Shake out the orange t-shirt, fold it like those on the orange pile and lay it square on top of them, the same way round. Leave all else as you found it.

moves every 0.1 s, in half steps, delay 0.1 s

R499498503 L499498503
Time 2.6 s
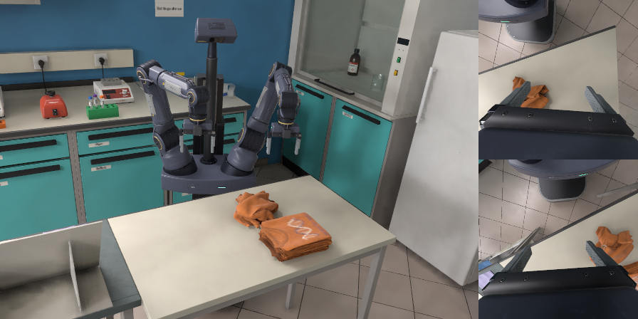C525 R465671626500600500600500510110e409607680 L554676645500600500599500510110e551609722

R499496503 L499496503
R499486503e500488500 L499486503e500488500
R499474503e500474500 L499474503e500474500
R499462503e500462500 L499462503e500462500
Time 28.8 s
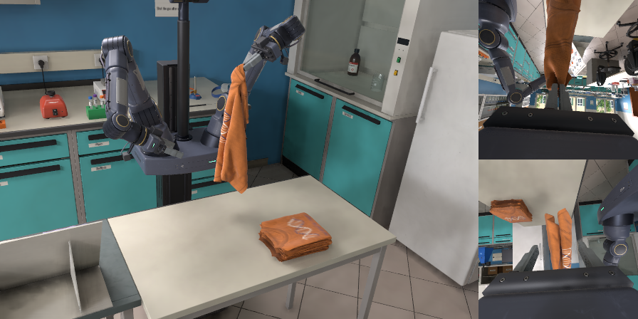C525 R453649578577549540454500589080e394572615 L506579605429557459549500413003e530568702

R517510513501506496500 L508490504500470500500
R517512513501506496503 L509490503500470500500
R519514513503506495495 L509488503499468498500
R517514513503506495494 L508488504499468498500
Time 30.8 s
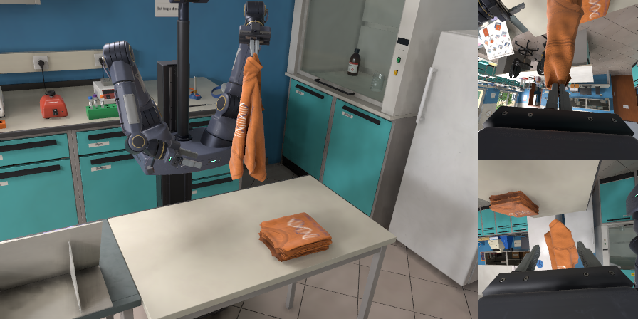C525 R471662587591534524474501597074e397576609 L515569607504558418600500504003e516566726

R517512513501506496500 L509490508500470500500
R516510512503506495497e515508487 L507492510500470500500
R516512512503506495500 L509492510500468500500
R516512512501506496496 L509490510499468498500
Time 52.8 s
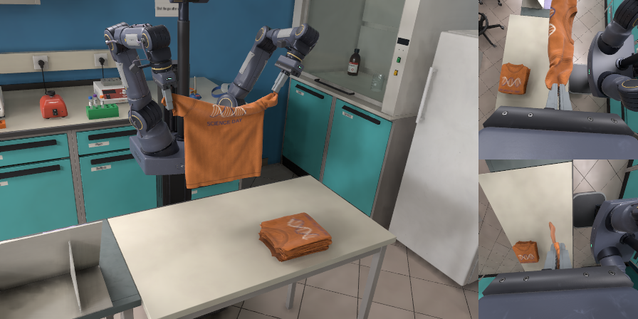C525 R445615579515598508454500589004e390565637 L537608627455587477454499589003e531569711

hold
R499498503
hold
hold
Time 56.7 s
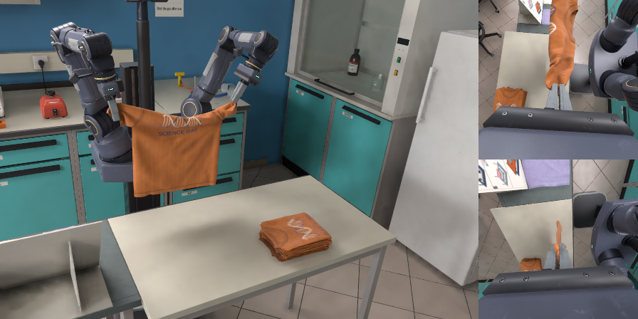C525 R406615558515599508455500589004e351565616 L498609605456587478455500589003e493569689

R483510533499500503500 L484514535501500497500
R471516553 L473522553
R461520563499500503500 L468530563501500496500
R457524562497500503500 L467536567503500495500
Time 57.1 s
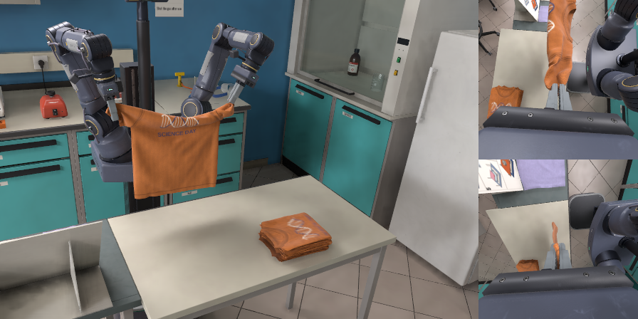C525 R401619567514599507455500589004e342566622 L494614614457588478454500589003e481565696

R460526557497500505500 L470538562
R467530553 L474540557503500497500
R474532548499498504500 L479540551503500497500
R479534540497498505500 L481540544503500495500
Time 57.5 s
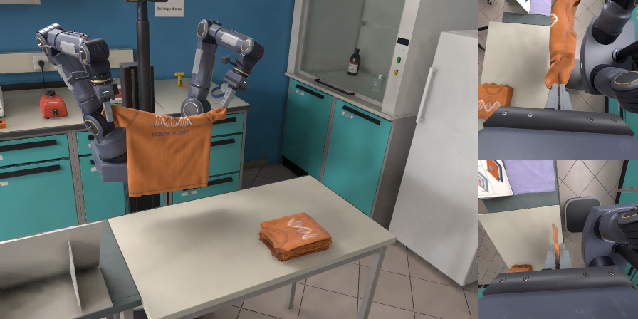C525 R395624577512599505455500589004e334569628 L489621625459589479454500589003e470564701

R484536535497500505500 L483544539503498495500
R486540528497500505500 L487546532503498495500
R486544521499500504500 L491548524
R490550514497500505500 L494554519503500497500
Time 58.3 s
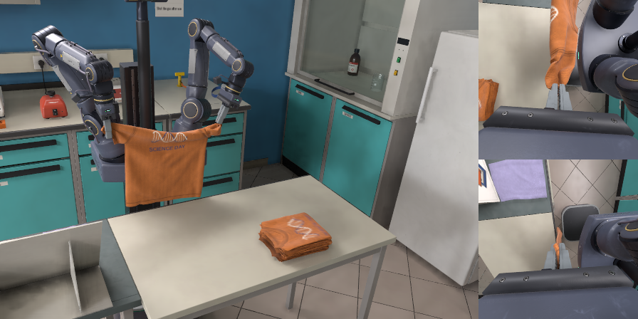C525 R390645585504600502454500589004e328572632 L485643635464591481454500589003e460564704

R496554508496500506500 L499552509
R499546503497500505500 L501544502503500495500
R504538494497500505500 L508536491504500494500
R515530476497500505500 L515526474504500492500
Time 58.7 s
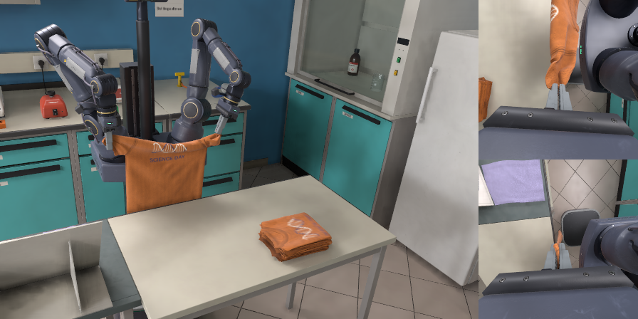C525 R389656586499600500454500589004e331570631 L485654636467593483454500589003e463564703

R523524459497500505500 L521522460504500492500
R526520445497500505500 L526520445502500493500
R530520438497498503500 L532520437502498493500
R534522436495498504500 L537520431502498493500
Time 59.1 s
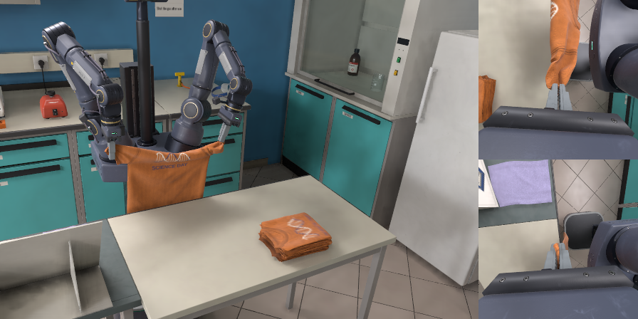C525 R394661577496600498454499589004e341566623 L489659626472595486454500589003e476564698

R534522436495500504500 L537522431504500492500
R533522441497500505500 L535524438504500492500
R528522445497500505500 L530526448502500493500
R525526448497500503500 L528526451502500493500e562532457
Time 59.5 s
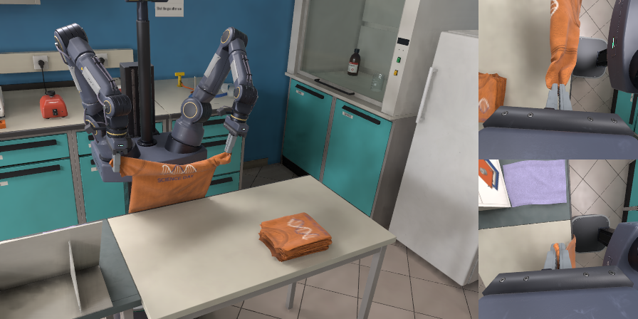C525 R401666563492600497454499589004e356565612 L497664612476596488454499589003e496570688

R524528450497500503500 L526526452502500493500e557534454
R526530452497500503500 L526528452502500493500e549532450
R526530452495500504500 L524530452502500493500e540530449
R524532452495500504500e560518464 L525530454504500492500
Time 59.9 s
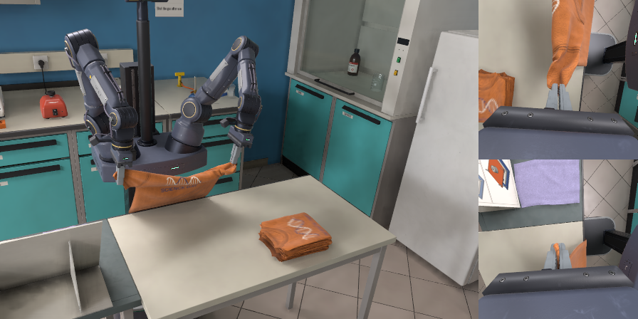C525 R407672553489599495454499589004e368567603 L502670602481598490454500589003e507576678

R524534450497500503500 L525532454504500492500
R524536450497500503500 L523534455502500493500
R523536453497500503500 L522538457502498493500
R520536458497500505500 L520540458504498492500
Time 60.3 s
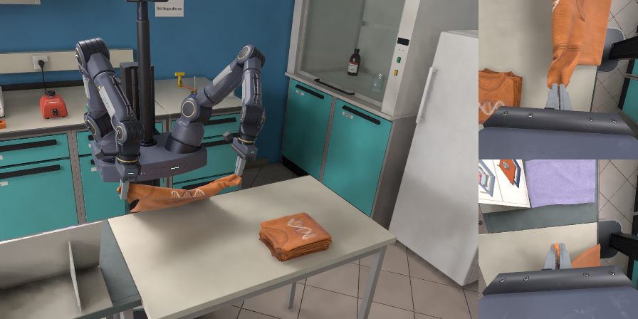C525 R412680542486599493454500589004e379572594 L507678591485599493454500589003e514583667

R521536460497500505500 L518540458504500492500
R521540460496500506500 L521540460503500491500
R519542462 L524540463503500491500
R518544465497500503500 L524542465503500491500e513540450
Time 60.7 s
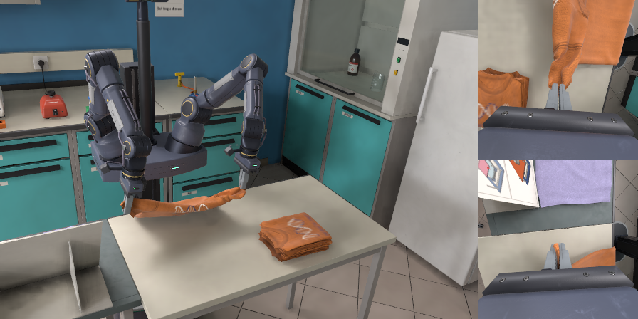C525 R417689532482598491454500589004e391581585 L513688582491600496454500589003e517591653

R517544463497500505500 L522544464503500491500
R517546463496500506500 L519548462503500491500
R516546463496500506500 L516548465504500492500
R512540471 L513538475504500492500
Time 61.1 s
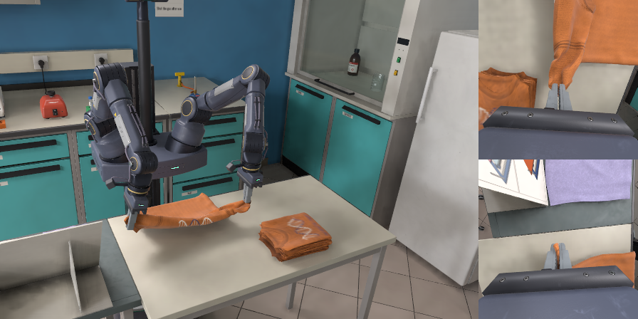C525 R420698525478597489454500589004e397588580 L516697574497600499454500589003e518598645

R508528480 L511526482
R506514492498498501500 L506512492
L500504500499500498500
R500498500498500501500 L499498503
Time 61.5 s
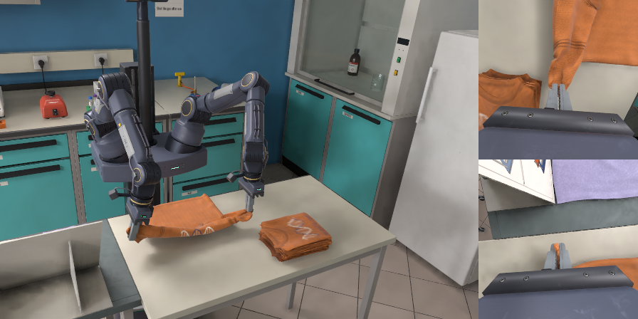C525 R422704521477597488454500589004e401594576 L519702571499600500454500589003e518603639

hold
hold
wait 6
R500506500 L501508497
R503514495 L506518492
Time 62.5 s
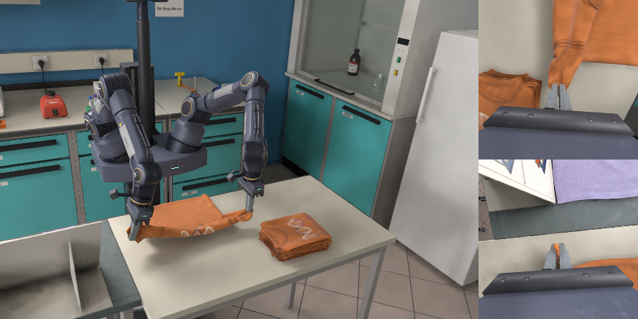C525 R422703521477596488454500589004e402594576 L518702571500600500454500589003e518603638

R506526487 L508528487
R507534483 L509534482
R506538481 L508540480
R508536480 L510542478
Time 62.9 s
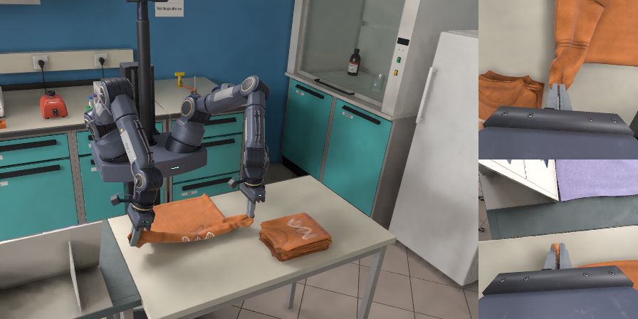C525 R423709518477596488454500589004e404599573 L520707568500600500454500589003e518607635

R510538480 L510542478e507550475
R508536480 L510538478e505548477
R506530486 L508532485
R505520490 L507524489
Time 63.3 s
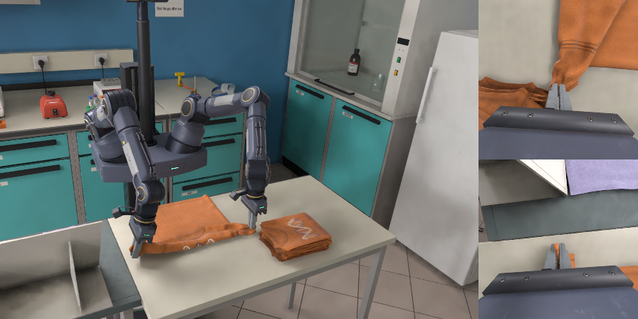C525 R426717514476596488454500589004e406607569 L522716563500600500454500589003e519616630

R501510496
L500502500
hold
hold
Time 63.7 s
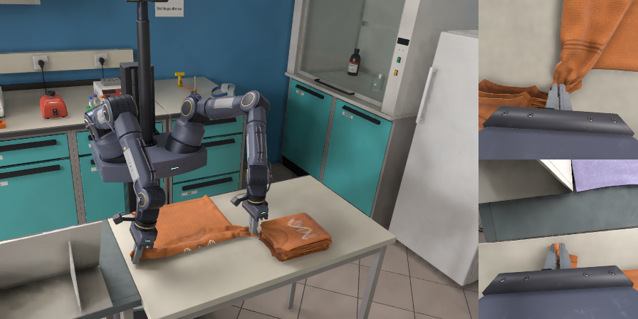C525 R426720512477597488454500589004e407610568 L523719562500600500454500589003e519619628

hold
hold
R500498500
hold
R498498501
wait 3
R498498501500500500511 L498500501500500500514
L498500501500500500509
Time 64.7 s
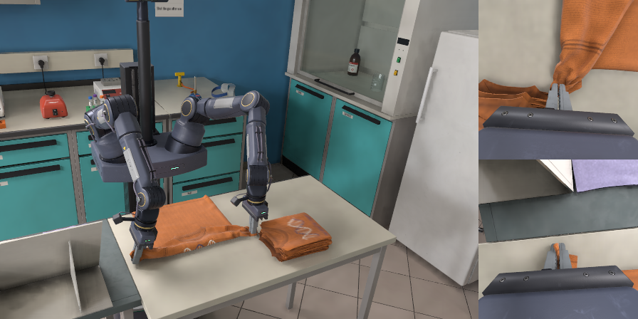C525 R426720512477597488454500589004e407610568 L523719562500600500454500589003e519619628

hold
hold
hold
hold
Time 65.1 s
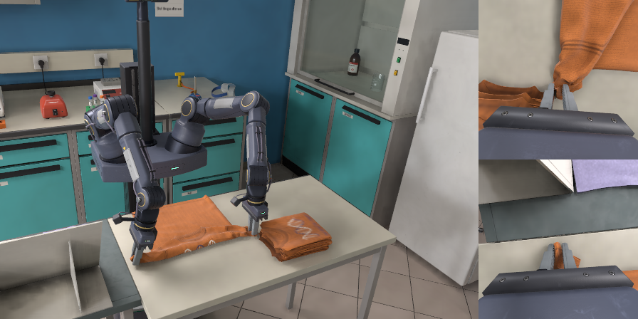C525 R426720512477597488454500589015e407610568 L523720562500600500454500589012e519619628

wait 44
R499498503500500500515 L499500503500500500512
hold
hold
hold
hold
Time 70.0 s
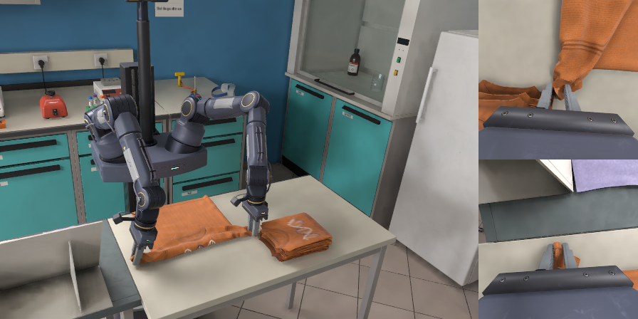C525 R426719512477596488454500589025e407610568 L523720562500600500454500589024e519619628

hold
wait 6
R501480502501500497504 L499478503500500500505
R501458502501500496500 L499458503
R499436503502500493500 L498434501
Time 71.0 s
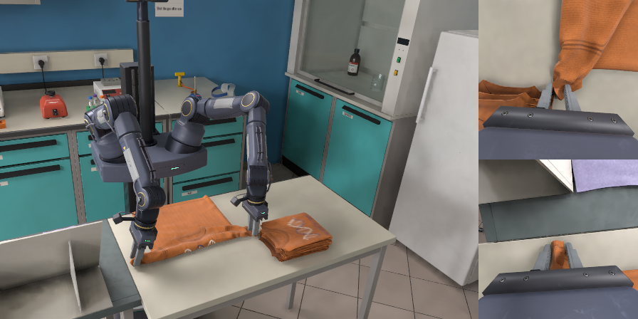C525 R426718512477597489454500589030e406609568 L523719562500600500454500589024e519618629

R501426504502500493506 L496426501500500500504
R505424503504500492500 L496422501
R509430508506500492500 L491428505500500500503
R513436521507500489500 L480434509e493466517
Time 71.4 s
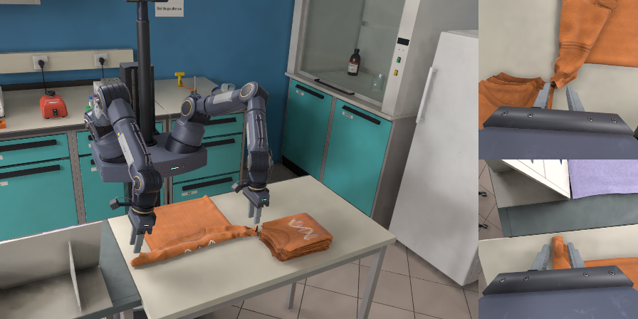C525 R427704512482598490454501589036e401600571 L523704562500600500454500589033e517610632

R520440536506500487505 L466440511500500500504e491466518
R529442552506500487500 L450444514
R535444562506500487500 L435446513500500500504
R540450573506500487500 L425450514
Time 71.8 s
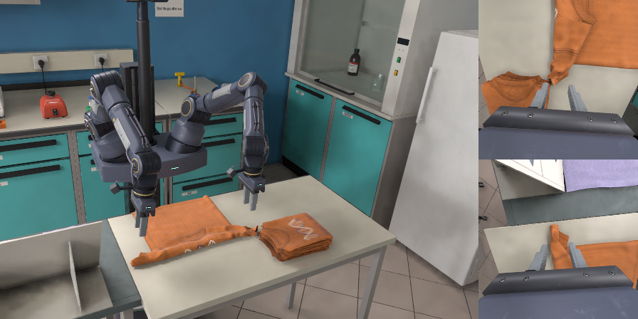C525 R433690521491599495454501589041e394589577 L515690564500600500454500589044e513599637

R542458579506500487504e495464535 L422456513
R536468572507500489500 L432466511
R525478557506500494500 L446478509
R512490532503500497500 L470490505
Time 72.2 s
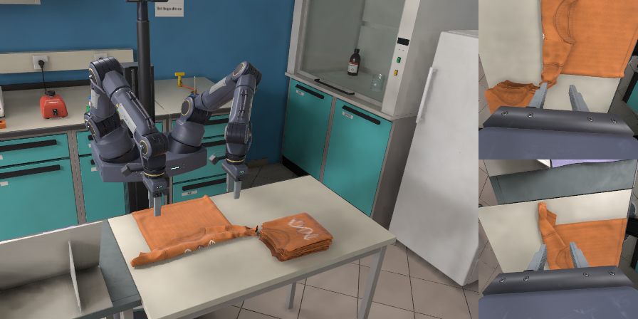C525 R440683534499600498454501589045e393583583 L502683566500600499454500589044e509593639

L489496504500500500505
hold
hold
hold
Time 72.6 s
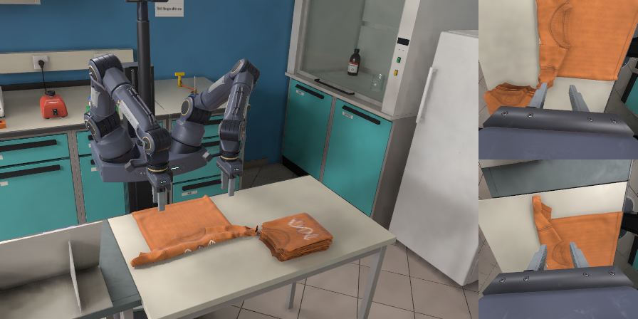C525 R442681538500600500454500589045e393582584 L498681567500600499454501589044e508591639

L498500501500500500497
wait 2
L499498503
hold
R499502503500500500503 L499500503500500500496
R503516501500494500500 L494516500500504500506
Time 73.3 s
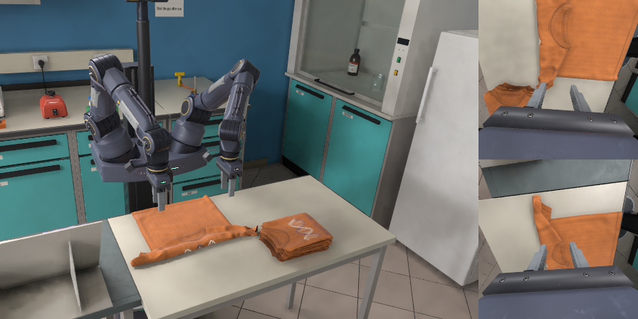C525 R442682538500600500454500589045e393582584 L498682567500600500454500589049e508592639

R508536499500486500500 L489534497500510500500
R511558496500478500495 L481556494500518500500e510534472
R513574496500472500493 L478568490500524500497
R515576495500468500500 L479574492500526500500
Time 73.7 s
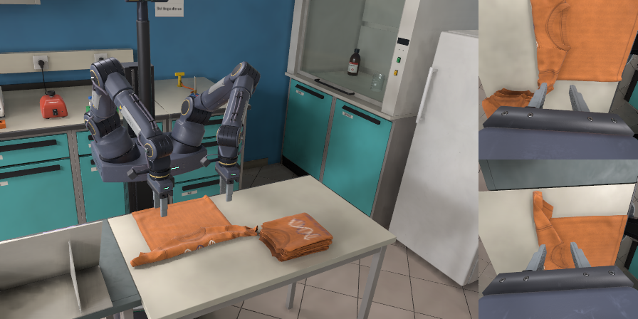C525 R444689537500600500446500584048e395586581 L496688566500600500460500592045e509595636

R517568494500468500500 L484570497500526500500
R515560495497468499500 L487562500500524500500
R514556498497470499500 L489556499498524501500
R508548498500478500500 L490550501498518501500
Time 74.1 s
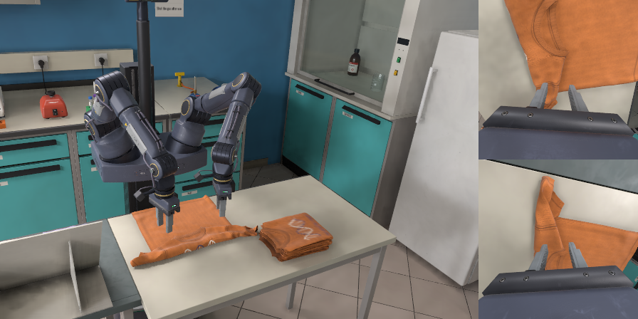C525 R447704536500600500428500570041e400595574 L492703565500600501478499598042e510603629

R502544499500488500500 L494548502500510500503e509536482
R498540501500494500503 L498542501500504500500
R499536503 L500538500
R499532503 L498532501
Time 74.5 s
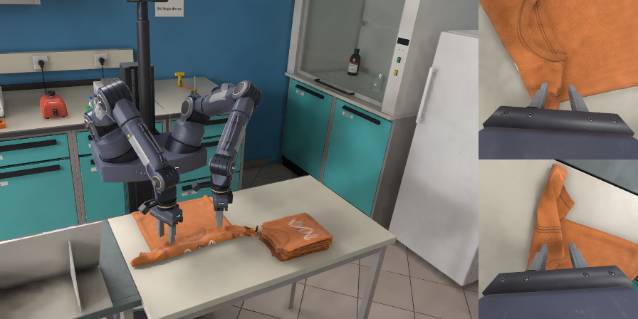C525 R448715535499600500421499561041e403603570 L491715565499600500487500599042e511610625

R497528503 L499526503500500500503
R497520503499500498496 L499518503500500500496
R497512503 L499510503
hold
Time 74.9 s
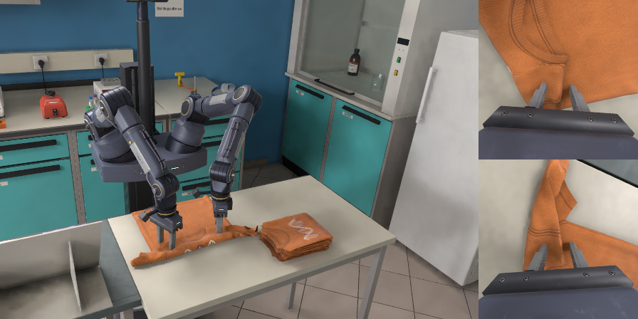C525 R448720535500600500421500561044e404605569 L491720565499600500487500599045e511613624

L499500503500500500505
R500498500
hold
hold
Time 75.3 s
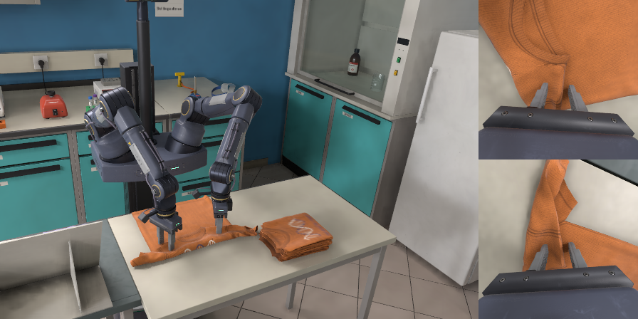C525 R448720535500600500421500561040e404605569 L491720565499600500487500599041e511613623

hold
R500498500498502501493 L499498498500500500490
R500498500498502501486 L499498496500500500490
R502500499500500500500 L499500496500500500494
